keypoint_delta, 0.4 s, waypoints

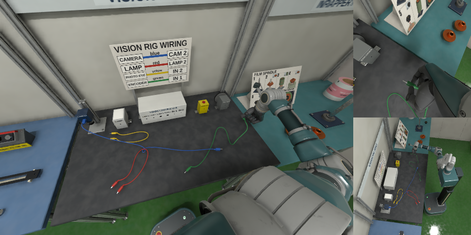R 383 584 474, -58 82 5, 79 54 28, 1, tips 19 34 106, 18 57 108, 6 43 68, -10 41 60, -22 40 55. Base. Camera 689, 0 77 64, 100 0 0

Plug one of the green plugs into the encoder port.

R489513552503501515497497508t500502499i500497499m500500500r500500500l500500500 B500500500
